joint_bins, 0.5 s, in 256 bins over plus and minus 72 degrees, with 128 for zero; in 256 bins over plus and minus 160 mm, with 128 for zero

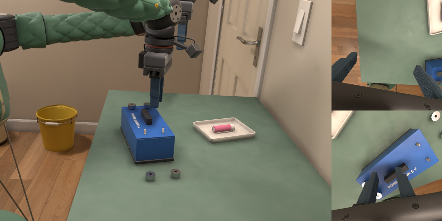R joints -45 141 51 109 120 -74 58, 717 -185 117, 0 0 -100, -7 -100 0, 33. L joints 94 32 -66 98 -82 115 -111, 751 95 208, 0 0 -100, 0 -100 0, 110. Torso joints 454. Camera 811 -984 416, -8 92 -38, 99 11 7

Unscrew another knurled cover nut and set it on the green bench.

126 132 132 132 128 129 173 78 128 128 128 128 128 128 128 255 127
